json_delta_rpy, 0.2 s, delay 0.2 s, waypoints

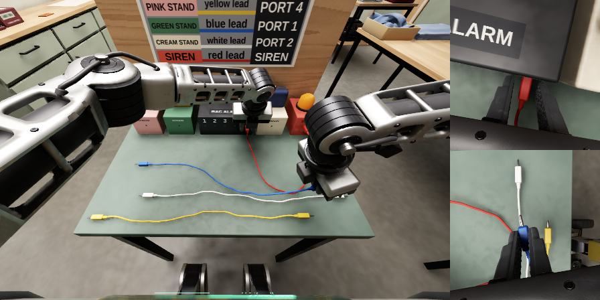R 296 -216 107, 7 -34 -94, -98 -20 0, 11. L 546 -78 56, 34 0 -94, -1 -100 0, 28. Base. Head 0 50. Camera 117 0 451, 64 0 -77, 0 -100 0

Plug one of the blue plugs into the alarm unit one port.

{"right": {"position": {"x": 0.5, "y": 0.1, "z": 0.2}, "grip": 0.00}, "left": {"position": {"x": -6.6, "y": -0.1, "z": 13.7}}, "head": {"pan": -0.1, "tilt": -0.5}}
